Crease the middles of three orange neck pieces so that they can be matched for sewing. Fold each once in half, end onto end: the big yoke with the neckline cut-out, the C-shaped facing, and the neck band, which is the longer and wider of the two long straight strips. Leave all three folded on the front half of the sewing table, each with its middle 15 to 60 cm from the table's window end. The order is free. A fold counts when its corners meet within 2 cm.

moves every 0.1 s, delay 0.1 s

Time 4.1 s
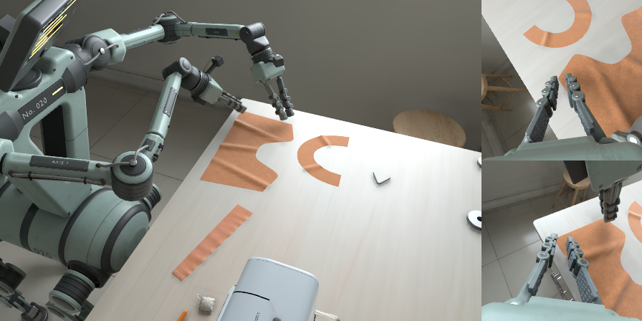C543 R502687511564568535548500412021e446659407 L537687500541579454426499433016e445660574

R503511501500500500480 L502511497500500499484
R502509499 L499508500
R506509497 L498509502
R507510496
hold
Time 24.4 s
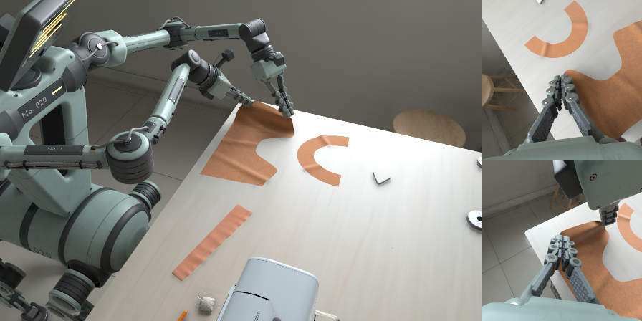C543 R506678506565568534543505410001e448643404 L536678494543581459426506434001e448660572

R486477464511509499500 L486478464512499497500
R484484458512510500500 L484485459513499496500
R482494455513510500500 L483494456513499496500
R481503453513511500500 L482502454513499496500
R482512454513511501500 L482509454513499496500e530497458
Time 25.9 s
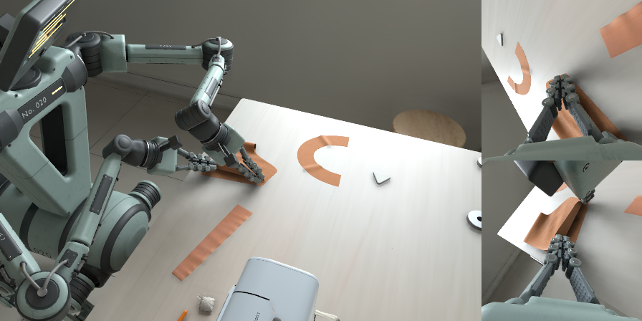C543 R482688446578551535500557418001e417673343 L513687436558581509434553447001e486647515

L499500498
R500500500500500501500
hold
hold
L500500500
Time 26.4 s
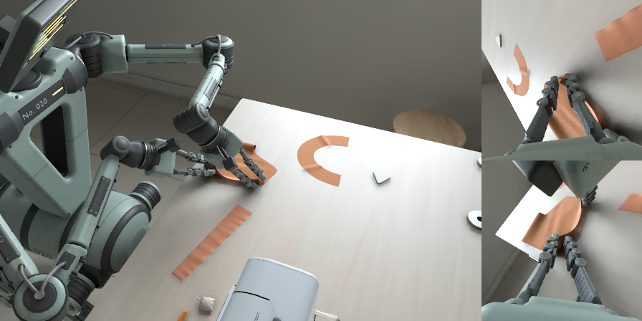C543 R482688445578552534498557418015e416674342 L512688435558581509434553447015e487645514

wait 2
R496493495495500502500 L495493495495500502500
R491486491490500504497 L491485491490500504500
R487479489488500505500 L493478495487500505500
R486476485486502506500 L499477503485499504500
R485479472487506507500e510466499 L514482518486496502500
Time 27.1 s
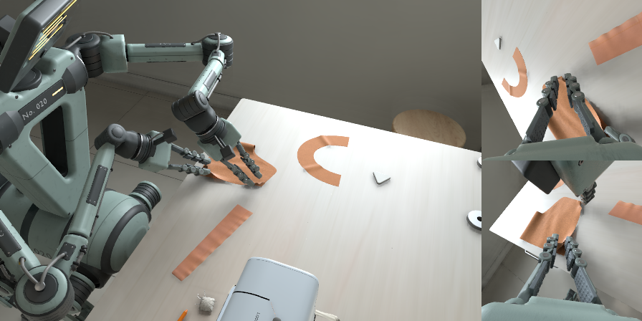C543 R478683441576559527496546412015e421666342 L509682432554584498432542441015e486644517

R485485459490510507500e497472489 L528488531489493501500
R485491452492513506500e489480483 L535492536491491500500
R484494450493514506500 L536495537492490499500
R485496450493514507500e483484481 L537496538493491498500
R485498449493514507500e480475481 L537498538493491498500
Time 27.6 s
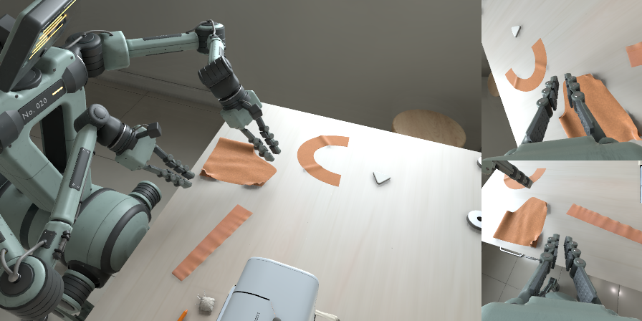C543 R469675417569572499472526408012e416651334 L526675450555583487442526423015e478645542

R484500450492514507500e478468480 L536500538492490499500
R484503449491514508500e475461482 L536500539491490499500
R485506451491513508500e475467484 L536502538490491499500
R486507453492513507500e476476487 L536504538490491498500
R488508463494510506500e480484490 L535507538490491498500
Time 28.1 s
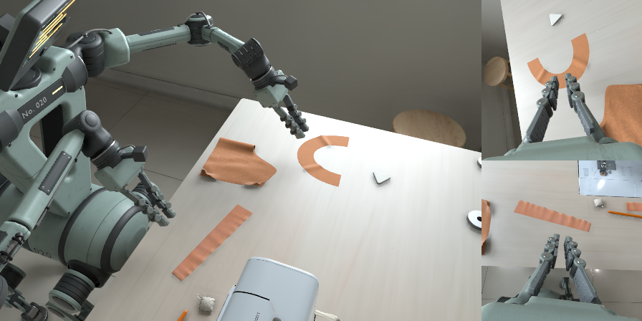C543 R461676392557578474449509414012e405636325 L544675470558580483455514412015e470646553

R492505475496507504500e487491494 L534506536491491499500
R496502488 L527507529493493499500
R499501496499501501500 L519506520495495499500
L510503511497497499500
hold
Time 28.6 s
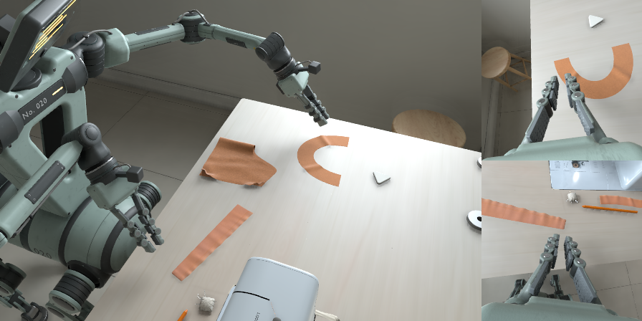C543 R457679380549579464440500420012e398632322 L561678488562576480469500405015e464648560

hold
hold
hold
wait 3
L500500499
hold
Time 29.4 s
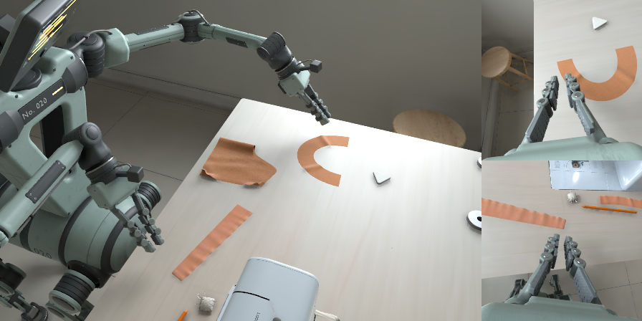C543 R458679380549579463440500420012e398632322 L561679488563575480470500405015e464648560

hold
hold
L511503497
L522508494500501500500
L529514492
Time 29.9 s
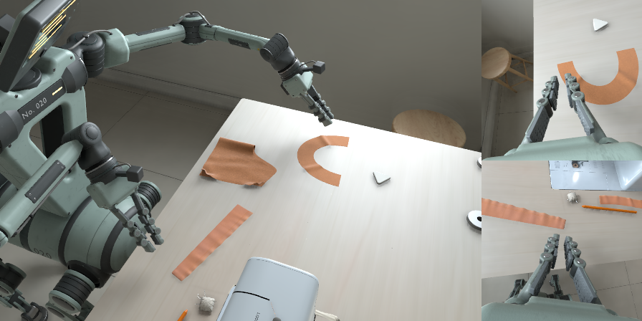C543 R457679380549579463440500420012e398632322 L566680486563575479469500405015e467649557

L530518492
L525519493
L517517496
L508514498
L502511499500500499485
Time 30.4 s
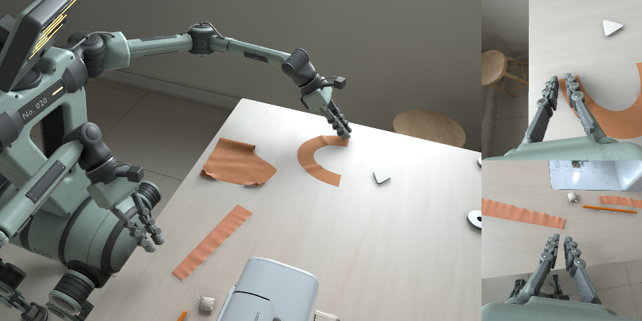C543 R457679380549579463440500420012e398632322 L577689483562575479469500405015e473653548

L500508501
L500509501
hold
hold
hold
L500509501
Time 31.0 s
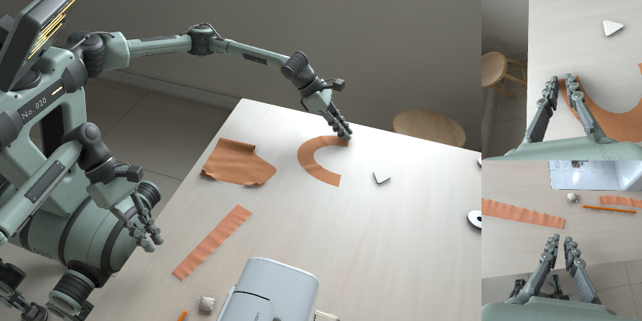C543 R457678380549579463440500420013e398632322 L577689483564574479469500405015e472653549

hold
L500508501
L500504502
L500498501
L499490500
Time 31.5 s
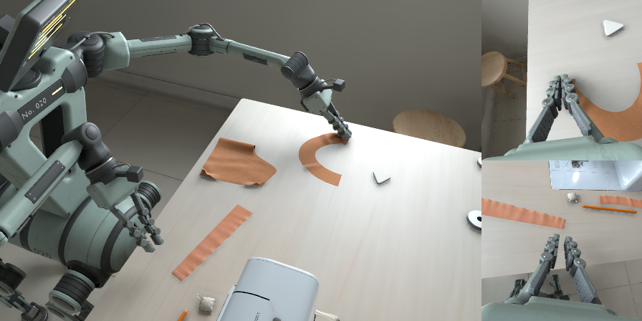C543 R457679380549579463440500420012e398632322 L577689483563574479469500405001e472653549

L499484498
L499488498
L500496499
hold
hold
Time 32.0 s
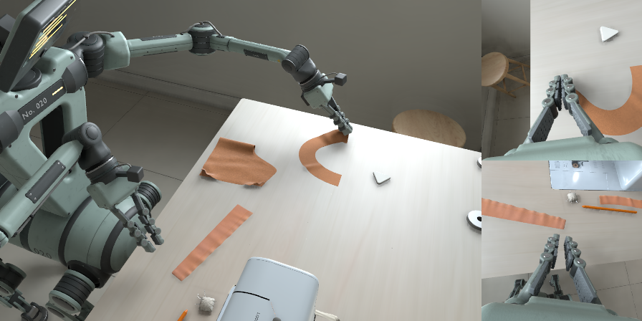C543 R458679380549579463440500420012e398632322 L577685483563575479469500405001e473652548

hold
hold
L500500501
hold
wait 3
L497489494504500499500
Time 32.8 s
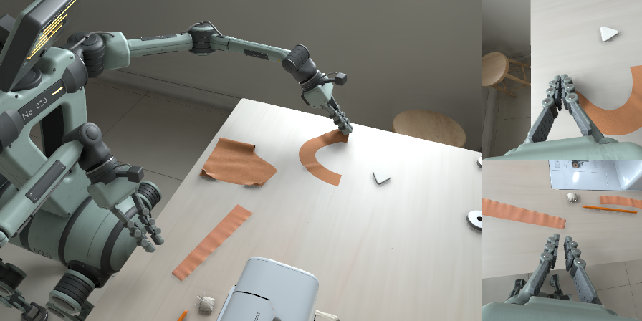C543 R457679380549579463440500420012e398632322 L577685483563575479469500405001e473652548

L493478487508500498500e507489491
L487473478512500497500e510486486
L481476473514500496500e513487480
L476484468515500496500
L472492464516500496500
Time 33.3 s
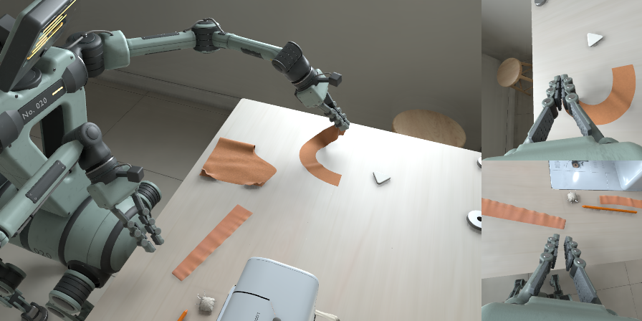C543 R458678380549579463440500420012e398632322 L570673472567574494469520407001e477647543

L474502461516499496500
L479508460515499496500
L483516462514500496500
L488520466512500496500
L494521469511500497500
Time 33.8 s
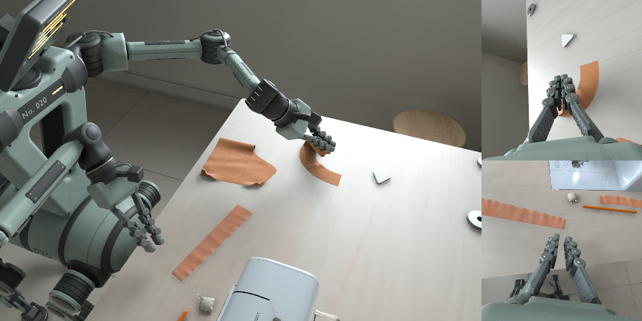C543 R457679380549579463440500420012e399632322 L558677451573567515472548417001e485646524

L499520471511500497500
L504517475508500498500
L507514479505500499500e502496473
L507510484e502490479
L506507488501500499514e501493484
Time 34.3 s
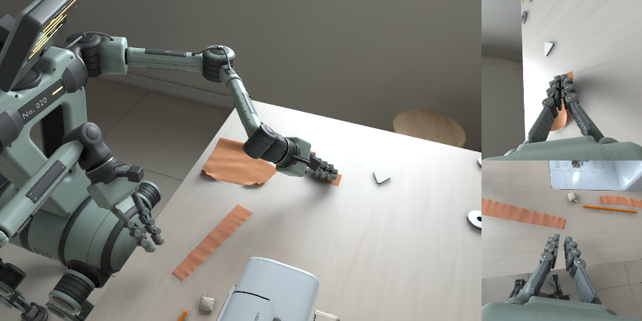C543 R457679380549579463440500420012e398632322 L559687437575561525475561425001e488648504

L504504494500500500512e500500492
Le500500499
hold
hold
hold
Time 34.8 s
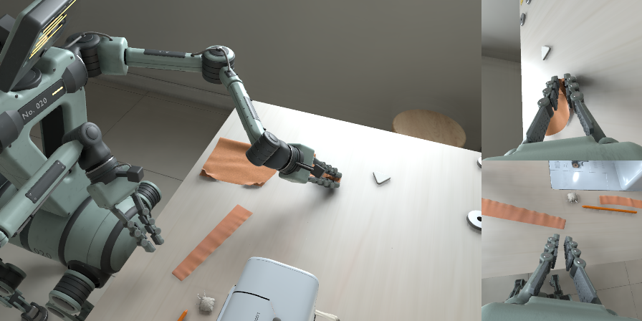C543 R457679380549579463440500420012e398632322 L561688435575561526475561425013e488646500

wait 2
R509503493 L495494495495500501500
R518508486 L490486491490500503540
R522514483 L487478494487500504540
R523518482 L486473501485500505540
R519518485 L486473512484500505540
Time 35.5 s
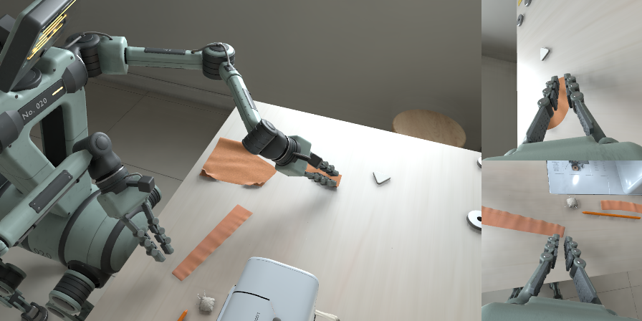C543 R466683374548579463440500420012e396636321 L556681433572568515473548416018e488643507

R513517490 L486476522484499505540
R507514496 L488479533484498505534
R502511499500500500488 L491481541485497505500
R499508501 L494484546487497505500
R499509500 L497488548490497504500
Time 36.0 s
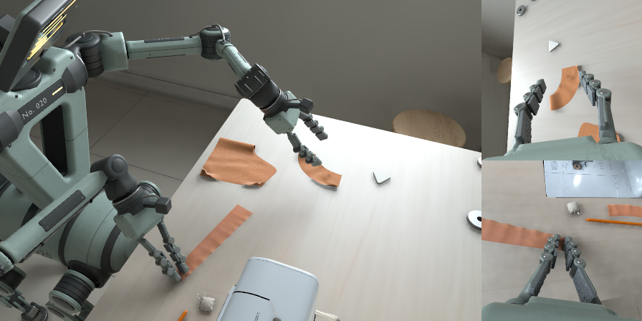C543 R471689370549579463440501420012e395639320 L550669447566575497472521406070e484643527

R499509500500500501500 L499491550492496503500
L501494550494496502500
L502496550495497502500
L503496550496497502500
L504497550497497501500
